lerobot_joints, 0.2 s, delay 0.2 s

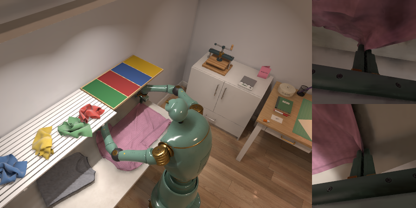R joints 94 38 -88 68 102 -87 -29, 672 -295 805, 21 -2 -98, 98 -6 21, 3. L joints 78 25 -62 61 70 -59 -149, 769 177 814, 62 -25 -74, 31 95 -5, 3. Torso joints 214. Base. Camera -226 936 2302, 36 -61 -70, -82 -57 8
{"right_j1.pos": 93.7, "right_j2.pos": 38.1, "right_j3.pos": -87.6, "right_j4.pos": 68.3, "right_j5.pos": 102.1, "right_j6.pos": -87.3, "right_j7.pos": -29.1, "right_grip.pos": 2, "left_j1.pos": 77.8, "left_j2.pos": 25.0, "left_j3.pos": -62.1, "left_j4.pos": 61.4, "left_j5.pos": 70.1, "left_j6.pos": -58.7, "left_j7.pos": -148.9, "left_grip.pos": 3, "t1.pos": 213.5, "forward.pos": 0.0, "left.pos": 0.0, "turn_left.pos": 0.0}

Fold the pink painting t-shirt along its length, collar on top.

{"right_j1.pos": 93.4, "right_j2.pos": 39.0, "right_j3.pos": -87.4, "right_j4.pos": 70.2, "right_j5.pos": 100.0, "right_j6.pos": -85.4, "right_j7.pos": -28.5, "right_grip.pos": 0, "left_j1.pos": 77.8, "left_j2.pos": 25.0, "left_j3.pos": -62.1, "left_j4.pos": 61.4, "left_j5.pos": 70.1, "left_j6.pos": -58.7, "left_j7.pos": -148.9, "left_grip.pos": 0, "t1.pos": 213.5, "forward.pos": 0.2, "left.pos": 0.0, "turn_left.pos": 0.0}
